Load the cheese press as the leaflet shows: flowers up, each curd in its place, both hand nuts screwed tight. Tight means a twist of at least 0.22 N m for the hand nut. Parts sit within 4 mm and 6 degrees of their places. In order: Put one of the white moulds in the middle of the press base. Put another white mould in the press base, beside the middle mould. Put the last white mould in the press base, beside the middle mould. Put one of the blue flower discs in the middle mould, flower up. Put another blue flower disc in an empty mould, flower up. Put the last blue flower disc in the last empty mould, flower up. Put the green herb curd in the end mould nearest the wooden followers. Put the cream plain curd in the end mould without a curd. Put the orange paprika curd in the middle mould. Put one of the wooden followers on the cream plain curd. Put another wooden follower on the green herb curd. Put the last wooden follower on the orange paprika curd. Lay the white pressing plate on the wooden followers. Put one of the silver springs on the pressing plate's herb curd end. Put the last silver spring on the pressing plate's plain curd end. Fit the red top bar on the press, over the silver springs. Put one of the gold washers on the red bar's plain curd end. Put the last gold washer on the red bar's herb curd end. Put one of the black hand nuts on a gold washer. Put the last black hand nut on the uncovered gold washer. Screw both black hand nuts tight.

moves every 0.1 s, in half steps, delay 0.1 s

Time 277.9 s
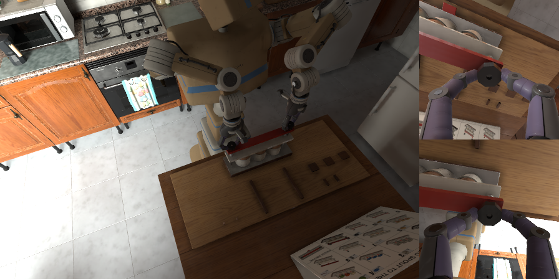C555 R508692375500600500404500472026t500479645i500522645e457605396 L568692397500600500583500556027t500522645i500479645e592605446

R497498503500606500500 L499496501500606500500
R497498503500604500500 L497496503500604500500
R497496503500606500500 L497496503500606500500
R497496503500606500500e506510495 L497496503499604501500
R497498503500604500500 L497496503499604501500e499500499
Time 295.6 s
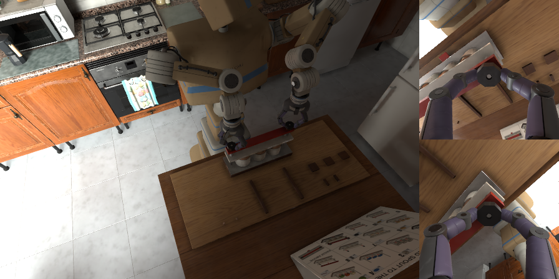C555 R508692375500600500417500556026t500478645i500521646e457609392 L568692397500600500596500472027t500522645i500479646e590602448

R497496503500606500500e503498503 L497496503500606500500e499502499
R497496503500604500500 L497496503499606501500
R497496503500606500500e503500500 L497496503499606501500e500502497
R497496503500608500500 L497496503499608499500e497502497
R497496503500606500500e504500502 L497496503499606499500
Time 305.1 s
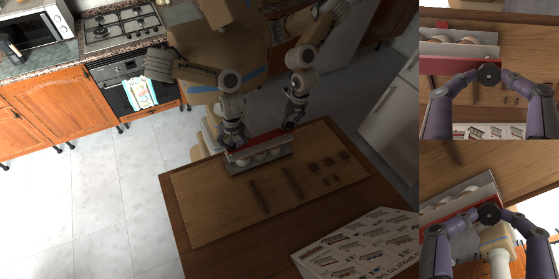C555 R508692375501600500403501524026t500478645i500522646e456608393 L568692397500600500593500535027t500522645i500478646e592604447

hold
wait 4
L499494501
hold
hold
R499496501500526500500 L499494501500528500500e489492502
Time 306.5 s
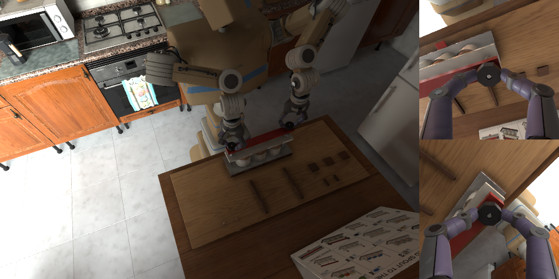C555 R508692375500600500415500553026t500479645i500522646e456610392 L568692397500600500600500507027t500522645i500478646e590602448

R499496501500526500500e505498503 L499494501499528499500
R499496501500550500500 L499494501499550499500e497502497
R497496503500540500500 L500494503500538500500
hold
Re504496504 L499494501500504500500
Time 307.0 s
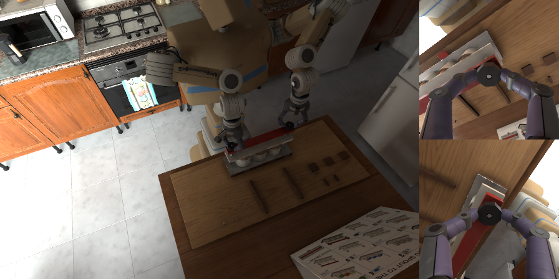C555 R508692375500600500430500571026t500479645i500522646e456610392 L568692397500600500599500483027t500522645i500478646e590602448

hold
hold
R499496501500526500500 L497494503500526500500
R497496503497550500500e504504499 L497494503500550500500e499504496
R497496503499540499500 L499494501500540500500
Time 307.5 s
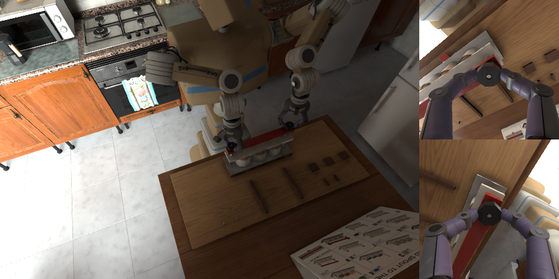C555 R508692375500600500435500576026t500479645i500522646e457610392 L568692397500600500597500475027t500522645i500478646e590602448

hold
hold
hold
R497496503500528500500 L497494503499528499500
R497496503500552500500e508494506 L497494503499550499500
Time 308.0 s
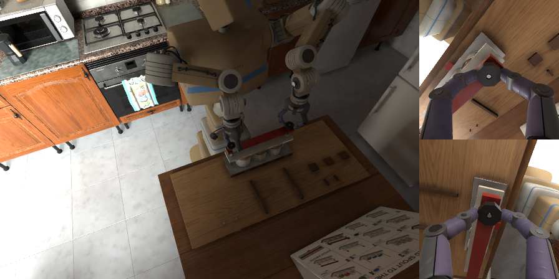C555 R508692375501600500451500587026t500479645i500522646e456610391 L568692397500600500590500457027t500522645i500478646e590602448

R497496503500538500500 L497494503500538500500e499502496
R498496504500516500500
hold
hold
hold
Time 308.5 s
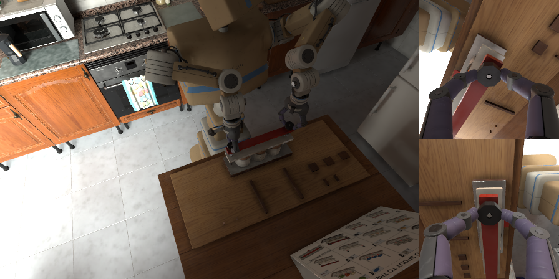C555 R508692375500600500472500596026t500478645i500522646e456609392 L568692397500600500579500438027t500522645i500479646e590602447

hold
R497496503
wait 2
R497496503499528501500 L497494503500528500500
R496496504500550500500 L497494503500550500500e497504497
R496496504500540500500 L497494503500540500500
hold
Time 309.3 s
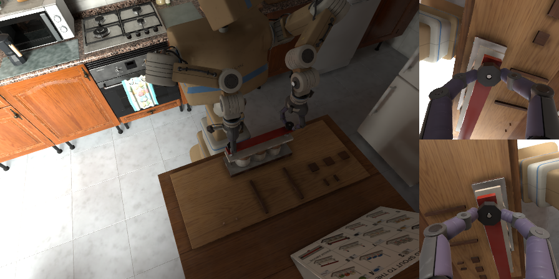C555 R508692375500600500495500600026t500478645i500522646e456610392 L568692397500600500562500422027t500522645i500479646e590602448

R497496503
hold
R497496503500506500500 L497494503500506500500
R497496503500528500500e504494504 L497494503500528500500
R497496503500548500500 L497494503500546500500
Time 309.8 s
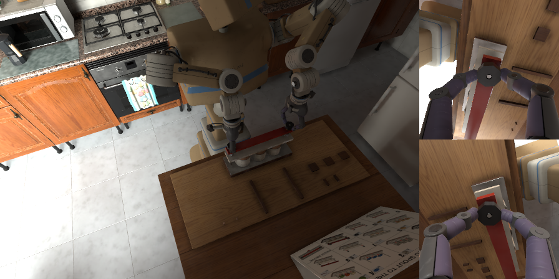C555 R508692375500600500504500600026t500479645i500522646e456609392 L568692397500600500555500416027t500522645i500479646e589602448

R496496504499538499500 L497494503500536500500
hold
R497496503500504500500
hold
hold
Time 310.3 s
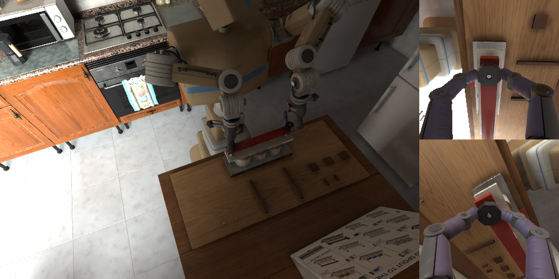C555 R508692375500600500520500598026t500478645i500522646e456610392 L568692397500600500541500409027t500522645i500479646e589601448

R497496503500528500500e504500502 L497494503500528500500e503508495
R497496503500550500500e505496506 L497494503500550500500
R497496503500538500500 L497494503500538500500
hold
L497494503500504500500
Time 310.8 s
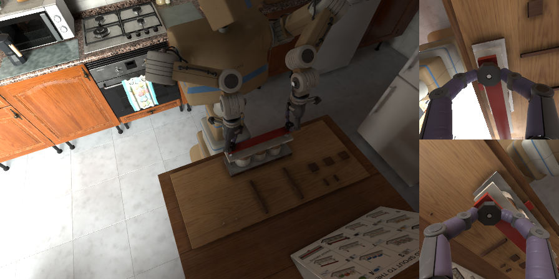C555 R508692375500600500543500590026t500478645i500522646e456609392 L568692397500600500518500402027t500522645i500479646e589602448

hold
hold
R497496503500528500500 L497494503500526500500e502506496
R498496504500552500500 L497494503500550500500
R498496504500540500500 L497494503500540500500
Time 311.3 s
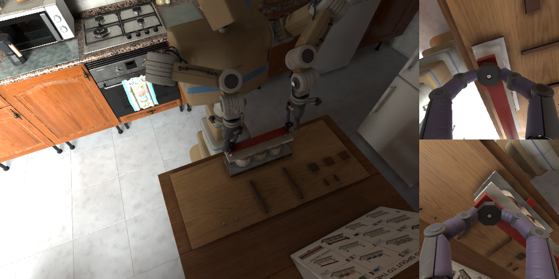C555 R508692375500600500558500581026t500478645i500522646e456610392 L568692397500600500500500400027t500522645i500478646e589602448

hold
hold
hold
R497496503499528499500e504490507 L497494503500526500500e500504494
R498496504499550499500 L496494504500550500500e505508493
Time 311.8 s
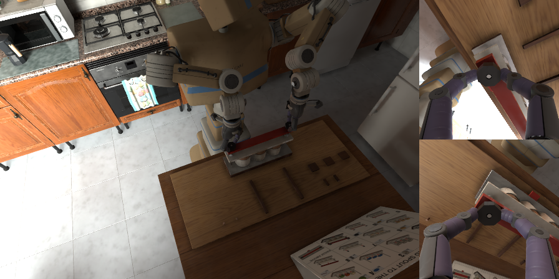C555 R508692375500600500569500573026t500479645i500522646e456609392 L568692397500600500486500401027t500522645i500478646e589602448

R498496504500538500500 L496494504500538500500
hold
hold
hold
R498496504500526500500 L497494503499528501500
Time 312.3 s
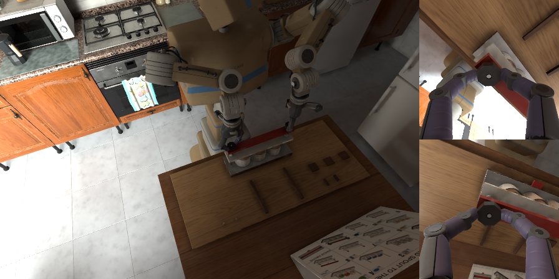C555 R508692375500600500579500561026t500478645i500522646e456609392 L568692397500600500469500405027t500522645i500478646e590602447

R498496504500546500500e503502500 L497494503499550501500
R497496503500534500500 L496494504500538500500
R497496503500516500500
hold
hold
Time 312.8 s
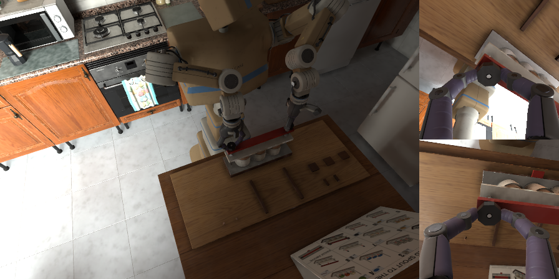C555 R508692375500600500591500542026t500478645i500522646e456609392 L568692397500600500447500415027t500522645i500478646e589601448

R498496504499524499500 L496494504500526500500e502508493
R498496504500544500500e506502500 L496494504500548500500
R498496504500536500500 L497494503500538500500
hold
hold
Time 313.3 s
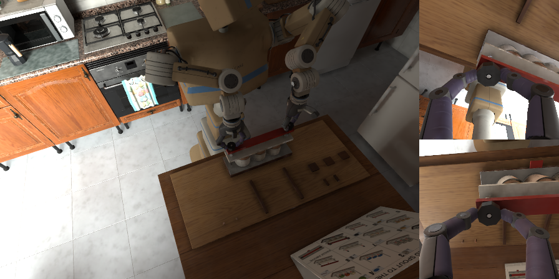C555 R508692375500600500597500524028t500478645i500522646e456609392 L568692397500600500429500429027t500521645i500478646e589601448

hold
L497494505500528500500e502506496
L497494505500548500500
L497494505500538500500t500475489i500536483
hold
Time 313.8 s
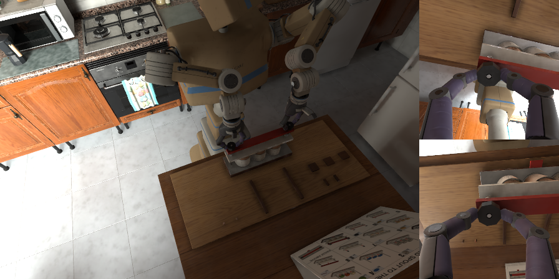C555 R508692375500600500597500524028t500478645i500522646e456609392 L568692397500600500416500446027t500521645i500478646e589602448

hold
hold
L498494504500526500500
L498494504500548500500e499504496
L497494505500538500500
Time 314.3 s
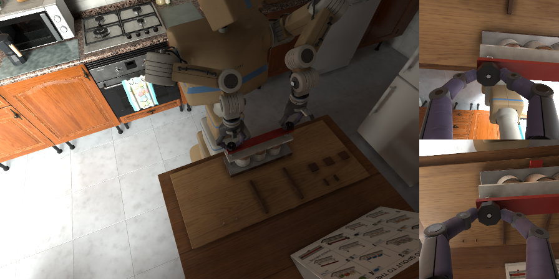C555 R508692375500600500597500524028t500478645i500522646e456609392 L568692397500600500409500459027t500521645i500478646e589601448

hold
hold
hold
L498496504500526500500
L498496504500548500500e503506495
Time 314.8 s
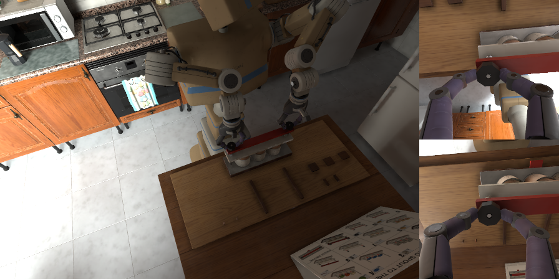C555 R508692375500600500597500524028t500478645i500522646e456609392 L567692397500600500404500471027t500521645i500478647e589602448

L498494504500538500500
hold
hold
hold
L500494506500526500500
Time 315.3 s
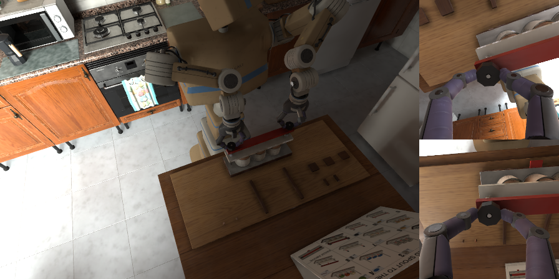C555 R508692375500600500597500524028t500478645i500522646e456609392 L567692397501600500400501492027t500521645i500478647e589602448

L500494506500546500500
L498494504500536500500
hold
hold
hold
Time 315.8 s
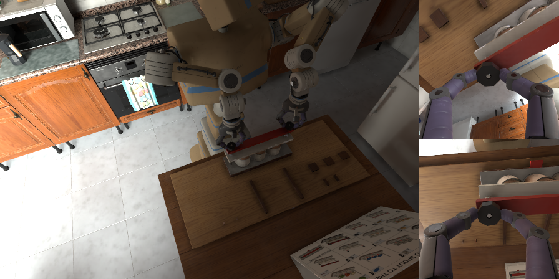C555 R508692375500600500597500524028t500478645i500522646e456609392 L567692397501600500401501515027t500521645i500478647e588601448

L500494506501526501500e507510493
L500494506501546501500
L500496506500536500500
hold
L500496503
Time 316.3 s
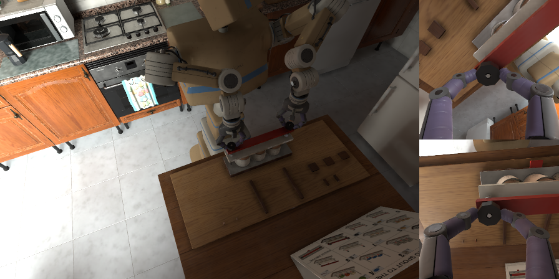C555 R508692375500600500597500524028t500478645i500522646e456609392 L567692397500600500406501535027t500521645i500477647e589601448

hold
Rt500519493i500472488 Lt500482493i500529488
Rt500507498i500490497 Lt500494498i500510497
Rt500499500i500501500 Lt500501500i500499500
Rt500497500i500503500 Lt500503500i500497500
Rt500495500i500504500 Lt500504500i500495500
Rt500486500i500514500 Lt500515500i500486499
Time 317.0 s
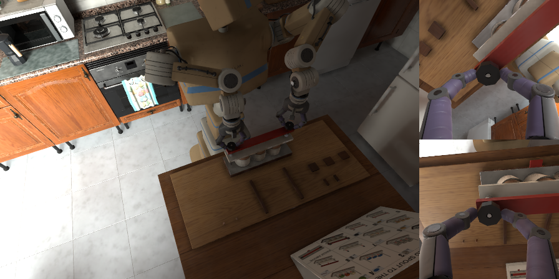C555 R508692375500600500597500523034t500475646i500525646e456609392 L567692397500600500407500536033t500524646i500474647e589601448

hold
Rt500492500i500509500 Lt500510500i500492499
Ri500503500 Lt500503500i500498500
hold
L498496504
R499490501 L498488504
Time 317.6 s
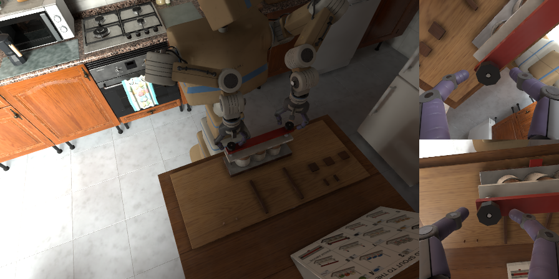C555 R508692375500600500597500522058t500462646i500537646e456609392 L568692397500600500407500536058t500538646i500463646e589601448

R497480503 L500478503
R498464504e506478519 L500464503
R497450503e505466530 L501452504
R489446502e498466528 L507448510
R474450501 L517450517
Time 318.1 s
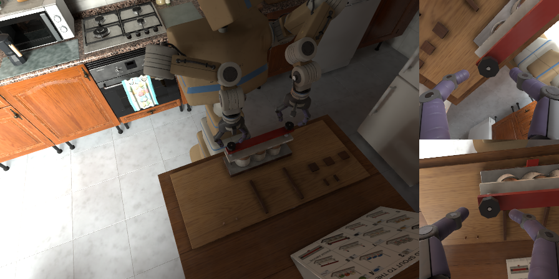C555 R507684375500600500597500522058t500462646i500537646e455603397 L568684398500600500407500536058t500538646i500463647e588597452

R459458499 L533456525
R449466497 L539466529
R453474499 L535476530e527492524
R460482501 L531482526e527500516
R473490500 L522488518
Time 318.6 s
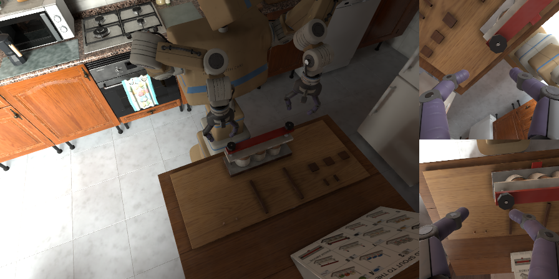C555 R498675374501600500597499522058t500462646i500537646e447599399 L576675403500600500407500536058t500538646i500463647e592593459

R482494500 L513492512
R490496501
L501498504500500500500
hold
hold
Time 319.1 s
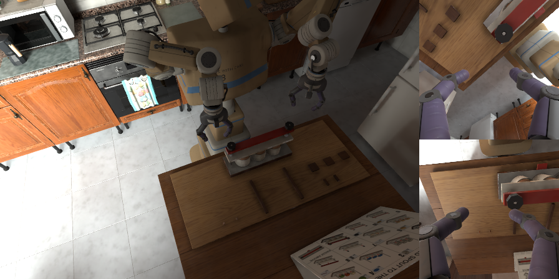C555 R493674374500600500597500522058t500462646i500537646e443598399 L579674406500600500407500536058t500538646i500463647e596593462

hold
hold
L497498503
hold
hold
hold
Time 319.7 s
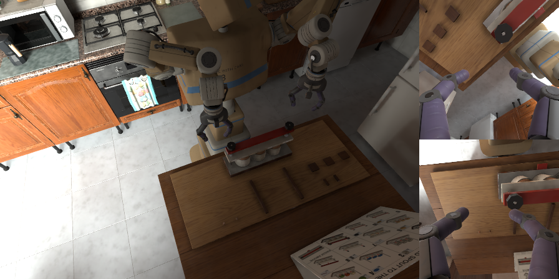C555 R493674374500600500597500522058t500462646i500537646e443598399 L579674406500600500407500536058t500538646i500463647e595593462

hold
hold
hold
hold
hold
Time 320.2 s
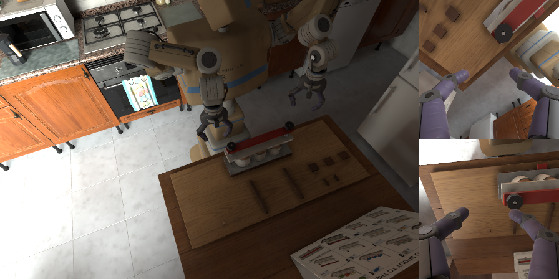C555 R493674374500600500597500522058t500462646i500537646e443598399 L579674406500600500407500536058t500538646i500463647e595593462

done
